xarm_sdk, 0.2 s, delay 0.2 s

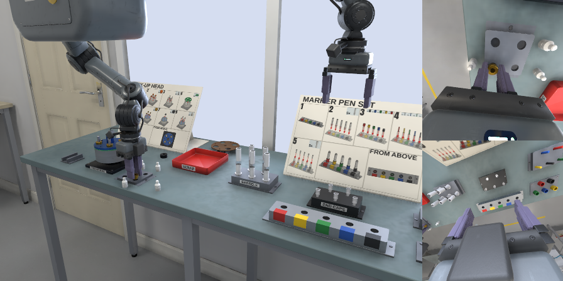R 434 -484 316, 0 0 -100, 0 -100 0, 94. L 197 125 33, 0 -1 -100, 100 2 0, 23. Base. Camera -445 -729 496, 74 59 -32, 62 -79 -2
right.set_servo_cartesian([434.0, -483.6, 315.7, 180.0, 0.0, 0.0])
right.set_gripper_position(850)
left.set_servo_cartesian([196.5, 124.7, 32.7, -179.8, 0.3, 91.3])
left.set_gripper_position(205)
base.move(0.0, 0.0, 0.0)

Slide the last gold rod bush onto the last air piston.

right.set_servo_cartesian([434.2, -483.4, 315.7, 180.0, 0.0, 0.0])
left.set_servo_cartesian([207.6, 154.2, 104.4, -179.8, 0.0, 86.5])
left.set_gripper_position(0)
base.move(0.2, 0.0, 0.0)
